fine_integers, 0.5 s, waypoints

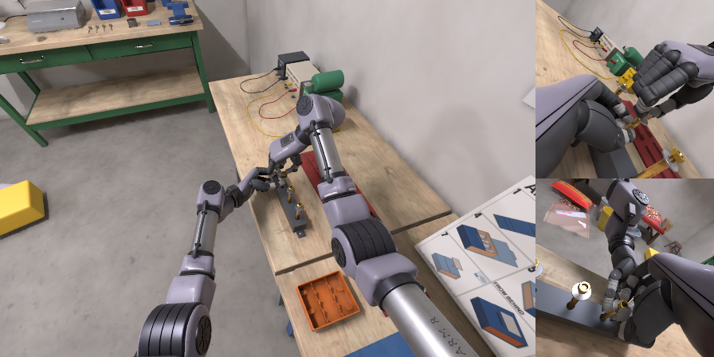R 663 -186 899, 0 0 -100, 12 99 0, 3, tips 15 32 109, 22 56 110, 5 43 74, -11 40 66, -27 38 59. L 660 -182 870, -24 -96 -16, -97 25 0, 5, tips 15 -38 124, 21 -57 125, 5 -58 125, -12 -43 56, -28 -41 51. Base. Head -16 52. Camera 233 -20 1457, 60 -17 -78, -27 -96 0
66321,-18637,89898,1919,31353,41,273,1540,3197,10893,2165,5600,11031,500,4339,7417,-1130,3997,6557,-2707,3769,5921,66036,-18247,87031,11243,-14458,9567,470,1515,-3803,12373,2135,-5747,12536,500,-5798,12520,-1177,-4292,5600,-2782,-4052,5117,0,0,0,-2729,9016

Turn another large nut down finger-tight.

65997,-19127,89740,16138,27012,-72,0,1635,4153,10494,2066,4763,10488,500,4346,6855,-1136,4000,6001,-2707,3769,5591,65938,-18257,87030,11207,-14481,9609,0,1709,-5277,11793,2037,-4908,12197,500,-5117,12183,-1156,-4205,5594,-2740,-3970,5111,44,3,0,-2736,9018
